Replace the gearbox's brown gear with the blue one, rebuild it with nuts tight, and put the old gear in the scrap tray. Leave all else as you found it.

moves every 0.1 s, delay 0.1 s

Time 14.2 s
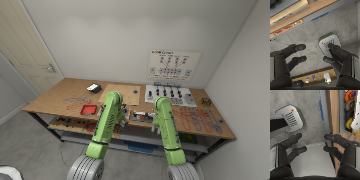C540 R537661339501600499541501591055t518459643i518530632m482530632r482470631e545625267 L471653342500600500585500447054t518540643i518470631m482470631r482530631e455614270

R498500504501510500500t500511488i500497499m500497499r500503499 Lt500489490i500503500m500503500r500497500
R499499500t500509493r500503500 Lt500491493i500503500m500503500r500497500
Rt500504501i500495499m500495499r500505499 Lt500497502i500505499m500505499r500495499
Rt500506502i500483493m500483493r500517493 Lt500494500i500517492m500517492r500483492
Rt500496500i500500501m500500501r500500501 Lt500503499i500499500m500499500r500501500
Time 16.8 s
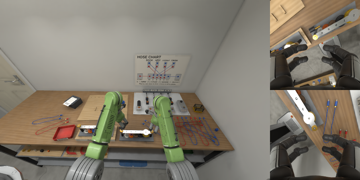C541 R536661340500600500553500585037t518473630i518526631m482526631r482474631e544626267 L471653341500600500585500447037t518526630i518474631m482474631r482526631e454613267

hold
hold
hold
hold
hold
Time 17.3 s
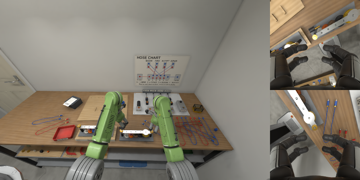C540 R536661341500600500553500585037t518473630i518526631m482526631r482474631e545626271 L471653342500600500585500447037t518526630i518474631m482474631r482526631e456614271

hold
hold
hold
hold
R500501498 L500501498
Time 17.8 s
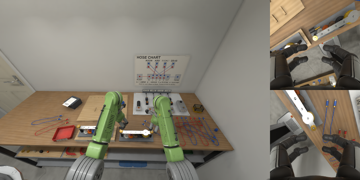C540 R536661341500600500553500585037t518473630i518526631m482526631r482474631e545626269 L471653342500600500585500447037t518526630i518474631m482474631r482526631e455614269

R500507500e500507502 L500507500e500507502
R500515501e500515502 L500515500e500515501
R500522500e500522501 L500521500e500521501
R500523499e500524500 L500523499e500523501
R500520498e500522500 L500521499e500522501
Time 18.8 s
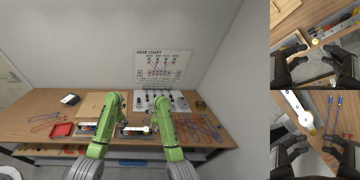C540 R536661341500600500553500585037t518473630i518526631m482526631r482474631e545626270 L471654342500600500585500447037t518526630i518474631m482474631r482526631e455614270

hold
R499504498 L499504498
R499510496 L499511497
R498516496 L498520496
R498520497e500511496 L498527496
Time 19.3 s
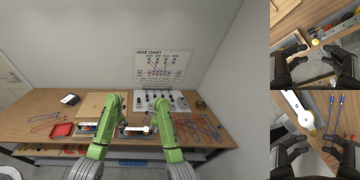C540 R536665340500600500553500585037t518473630i518526631m482526631r482474631e545628269 L470657341500600500585500447037t518526630i518474631m482474631r482526631e455616269

R499516498500499500500e500508495 L498528496e498514494
R500511498e500503499 L498525497e498509494
R500504499e500505500 L499517498501499500500e499503497
L500511498
hold
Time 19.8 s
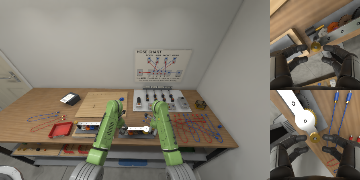C540 R535670340500600500552500585037t518473630i518526631m482526631r482474631e545631267 L470669340500600500585500448037t518526630i518474631m482474631r482526631e454620266

hold
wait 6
Rt500506500i500495500m500495500r500505500 Lt500493500i500505500m500505500r500495500
hold
Ri500495500m500495500r500505500 Li500505500m500505500r500495500
Rt500502500i500495500m500495500r500505500 Li500505500m500505500r500495500
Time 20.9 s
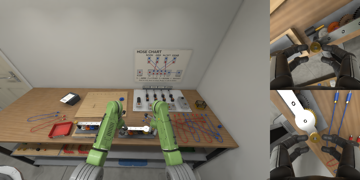C540 R535670340500600500552500585030t518478630i518523631m482523631r482477631e545631268 L470669340500600500585500448028t518521630i518477631m482477631r482523631e454621266

Rt500501500i500495500m500495500r500505500 Lt500504500i500505500m500505500r500495500
Rt500502500i500495500m500495500r500505500 Li500505500m500505500r500495500
Rt500503500i500500499m500495500r500505500 Li500505500m500505500r500495500
Rt500503500i500501499m500495500r500505500 Li500500499m500505500r500495500
Rt500499500m500495500r500505500 Li500499500m500505500r500495500
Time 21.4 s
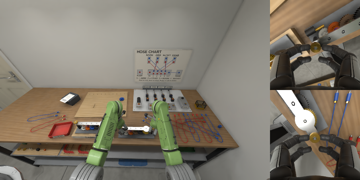C540 R535670340500600500552500585022t518481631i518519631m482516631r482484631e545631268 L470669340500600500585500448025t518524630i518482631m482484631r482516631e454621266

Rt500499500i500499500m500499500r500501500 Lm500505500r500495500
Rt500506496i500488494m500491494r500509494 Lt500493498i500509497m500506497r500494497
Rt500514492i500478488m500482487r500518487 Lt500486495i500518491m500513491r500487491
Rt500518489i500473482m500477482r500523482 Lt500481490i500526483m500520484r500480484
Rm500483488r500517488 Lt500483490i500526481m500518485r500482485
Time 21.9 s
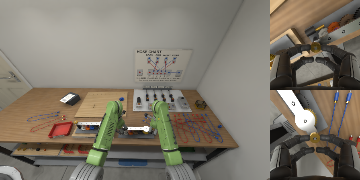C540 R535670340500600499552500585019t518483629i518518630m482506626r482494626e545632267 L470669340500600500585500448019t518519629i518484630m482493628r482507628e454621266

Rt500518490i500473483m500482489r500518489 Lt500481490i500529481m500520487r500480487
hold
Rm500482488r500518488
Rt500518489 Lt500482489m500519486
hold
R500499500501495500500 L501499498500495500500
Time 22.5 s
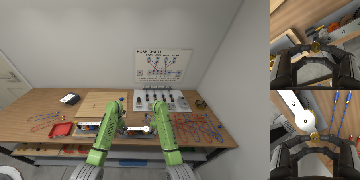C540 R535670340500600499552500585018t518484630i518517630m482506627r482495627e545631267 L470669340500600500585500448017t518518630i518484631m482495627r482505627e454621266

R501499501501486500500 L503499497500486500500
R502499502500480500500 L504500497500480500500
R501499503500478500500 L504500498500478500500
R501499503501477500500 L505499498500477500500
R501499503501477500500 L505500498500477500500
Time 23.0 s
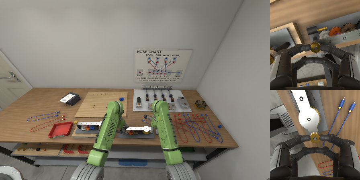C540 R536670341500600500528500596017t518484630i518517630m482506627r482495627e545630268 L471669340500600500596500472017t518518630i518484631m482495627r482505627e455622266

R500499503500477500500 L504500499500477500500
R500499503500477500500 L504499499500477500500
R500499503500477500500 L504499499500477500500
R499499503500477500500 L504500500500477500500
R499499502500483500500 L503500500500483500500
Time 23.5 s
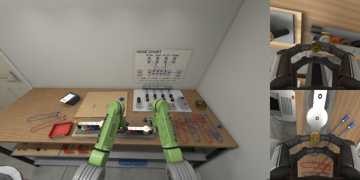C540 R536670343500600500484500599017t518484630i518517630m482506627r482495627e545628269 L473669339500600500599500516017t518517630i518484631m482495627r482505627e455625267

R499499501500492500500 L502500499500492500500
hold
hold
R498499503501476500500t500517490i500475485m500483488r500516489 L504500501500476500500t500484490i500527482m500517487r500483487
R496499506501451500500t500514492i500479489m500487492r500512492e499488504 L508499503500452500500t500487493i500523487m500513491r500487492
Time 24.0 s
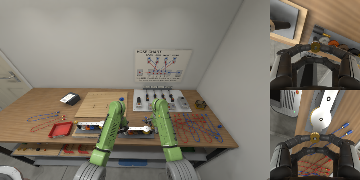C540 R536670344500600500468500595017t518484630i518517630m482506627r482495627e545627270 L474669340500600500595500532017t518517630i518484631m482495627r482505627e455626267

R494499507500443500500t500511494i500482491m500490494r500509495 L508499505500443500500t500489494i500520489m500510493r500490494
R493499505500442500500t500510494i500484492m500492495r500507496 L506500507500441499500t500491495i500518491m500508495r500492495
R491499503500442500500t500509495i500486493m500494496r500505497 L504500508500442500500t500492496i500516492m500507496r500494497e503505511
R490500501500442500500t500508496i500487494m500495498r500504498e498494502 L502500508500442500500i500515492m500506496r500495497e502499509
R490500499500442500500i500488494m500496498 L500500509500442500500t500493497i500514493m500505497r500496498e501500509
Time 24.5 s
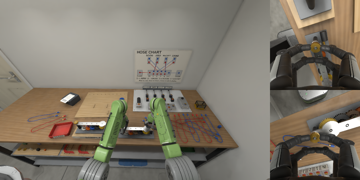C540 R532671347500600500402500522018t518483630i518517631m482506627r482495627e544622272 L477670343500600500522500598018t519518630i518484631m482494628r482505627e457630272

R491499497501442500500t500508496i500489495m500497498r500503499e498489497 L497500509500442500500i500513494m500504498
R491500495500442500500t500507496i500490495e498487495 L495500508500441500500r500497498
R492500493500442500500m500497498e498492495 L493500507500442500500i500512494m500504498
R494500491500442500500r500502498 L492500505500442500500t500493497
R496499490500442500500i500490496r500502499 L490500503500442500500m500503498
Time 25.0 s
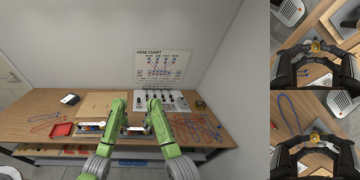C540 R527670345500600500437500422019t518483630i518517631m482506628r482494627e542617270 L475670348500600500422501563018t519519630i518484631m482494628r482506628e457632277

R498500490500441500500 L490500501500442500500
R499500489500442500500t500507497m500497499 L490500499500442501500
R502499490500442499500 L490500496500442500500r500497499
R504500490500441500500m500498499e501518495 L490500494500441500500e496487490
R505500491500441500500e502527496 L492500492500441500500t499494497
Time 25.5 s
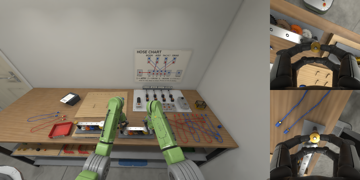C540 R527670340500600500541500409019t518483630i518517631m482506628r482494628e543613265 L470670348500600500409500459018t519518630i518484631m482494628r482506628e456635278

R507500493500442500500 L494500491500442500500
R509499495500442500500 L495500489500442500500
R509499497500441500500 L497500489500441500500
R509500499500441499500e501508502 L500500489500442500500e499488487
R508500501500446499500e501511504 L503500490500446500500
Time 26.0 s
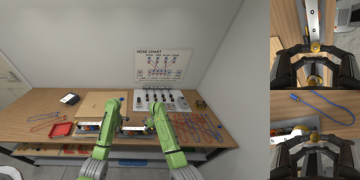C540 R531669337500600500600500497019t518483631i518518631m482506628r482494628e544616262 L468669344500600500497500400018t518518630i518484631m482494628r482506628e455634273

R505500501500466500500e500504503 L503500493500466500500e500495494
Re500499502 Le500498498
R500500500500498500500 L501500498500499500500
hold
Rt500505498i499493497r500502499 Lt500496498i500509496m500502499r500498499
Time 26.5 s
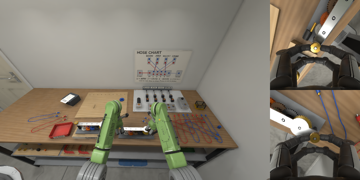C540 R533671338500600500588500548019t518483630i518518631m482506628r482494628e545621263 L468671342500600500548500412018t518518630i518483631m482494628r482506628e455633270

R499500499500502500500t500502499i500497499m500499500r500501500 L501500499500503500500t500499500i500504499m500501500r500499500
R499499498500508500500t500499500i500501500m500501500r500499500 L500500499500509500500t500501500i500500501m500499500r500501500
R496500497500528500500i500501500 L499500502500528500500t500501500i500499500m500499500r500501500
R492500496500547500500t500498500i500501500m500502500r500498500 L499500506500548500500t500502500i500499500m500498500r500502500
R491500498500556500500t500498500i500502500m500503500r500497500 L501500508500557500500t500503500i500499499m500497500r500503500
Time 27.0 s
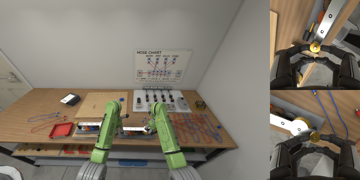C540 R533671338500600500596500530022t518481631i518519631m482507628r482493628e545622263 L468671343500600500531500405022t518519630i518481632m482493628r482507628e455632271

R491499500500558500500t500494500i500505500m500508501r500492501 L504499507500559500500t500506500i500496499m500492500r500508500
R492499502500558500500t500493500i500507499m500513502r500487502 L506499504501559500500t500506500i500494498m500487501r500513501
R492499504500558501500t500497500i500504499m500512502r500488502 L507499502501558500500t501502500i500495499m500488502r500512502
R493499506500558501500t501501500i500500499 L507499501500558500500t501498500i500499500
R495499507500558500500i500497500 L506499501500558500500i500501500m500496501r500504501
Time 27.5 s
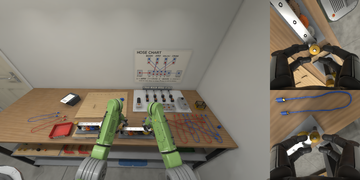C540 R528671339500600500571500429035t518475631i518526631m482519630r482481630e543627265 L470671346500600500429500429034t518526630i518476631m482481629r482518629e455627272

R497500508500557500500m500502500r500498500 L506499502500558500500r500502501
R499500509500557500500 L506499502500558500500
R502499508500558500500 L507499501500558500500
R504499508500558500500 L509499500500558499500
R505499507501558500500 L508499497501557499500
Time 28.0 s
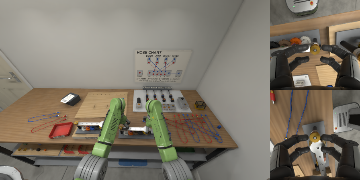C540 R527671344500600500469500405030t519477631i518523631m482523630r482477630e542631272 L474671347500600499405500532030t519523630i518476631m482477630r482522631e457622273

R506499505501558500500 L507499494501557500500e501489495
R508499503500558500500 L506499492500558500500e501494495
R509499502500558500500e501503506 L504499490500558500500e500501495
R509500500500557501500e501500501 L501500490500557500500e499505493
R509499498500557501500 L499499490500558500500e498504493
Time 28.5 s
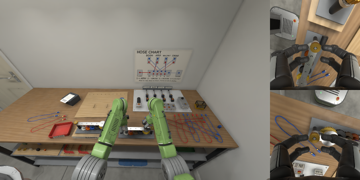C540 R530670347500600500401500485030t519477631i518523631m482523630r482477630e542634275 L477670344500600500485500599030t519523630i518476631m482477630r482523631e457618271

R509499496500557500500e502503501 L497500490500558500500e498503493
R508499495500558500500e501500500 L495499491500557500500e497503493
R507499493500558500500 L493499492500557500500e497504494
R506500491500557500500 L492500494500558500500e497504496
R504500490500558500500 L491500496500558500500e497502497
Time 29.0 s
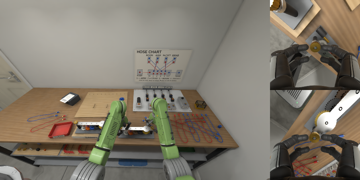C540 R535669345500600500442500581030t519477631i518523631m482523630r482477630e544635274 L475669340500600500581500559030t519523630i518476631m482477630r482523631e455620266

R501500490500558500500 L491500498500558500500e498500499
R498499490500557500500 L491500500500558500500e498497500
R496500491500553500500 L492500502500554500500e499498502
R497500494500533500500 L495499501500533500500e499500502
R499500497500512500500 L498499500
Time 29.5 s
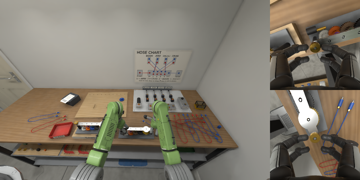C540 R535671340500600500543500590030t519477631i518523631m482523630r482477630e544636269 L470671340500600500590500456030t519523630i518476631m482477630r482523631e454621265

hold
L500500499500500500500
hold
Rt500503500i500497500m500497500r500502500 L500499499t500497500i500503500m500502500r500497500
R501499499t500505500i500495500m500495500r500504500 Lt500495500i500505500m500505500r500495500
R501499500i500495500r500504500 Li500505500r500495500
